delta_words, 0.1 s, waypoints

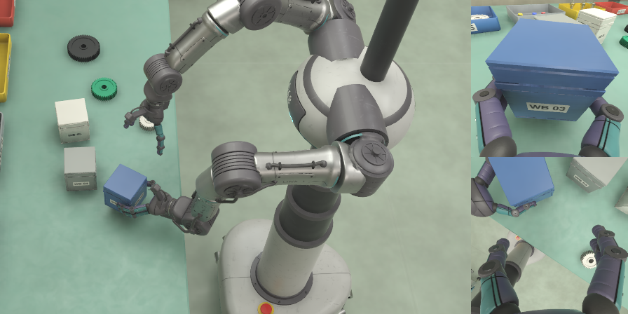R -43 1263 891, -18 97 -19, -73 0 69, 82, tips 0 -47 96, 8 46 97, -8 46 97. L -64 1358 806, -85 31 42, 44 0 90, 60, tips 0 36 96, 8 -36 97, -8 -36 97. Camera 1415, 10 82 56, 99 -12 0

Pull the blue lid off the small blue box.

R left 1 down 23 near 20 tipaway 0 close 1t500501500i500500501m500500501 L right 18 down 15 away 36 cw 14 close 15t500463490i500533493m500533493
